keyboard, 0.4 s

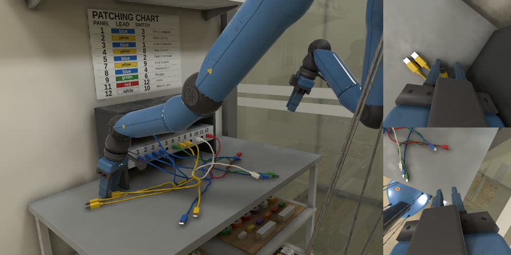R 371 217 1159, -33 92 21, 14 -17 97, 24. L -281 418 908, -31 94 15, 39 -2 92, 35. Base. Camera 437, -1 24 97, 100 4 0

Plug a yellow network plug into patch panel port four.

L> d3 s5 i1 q5 j1
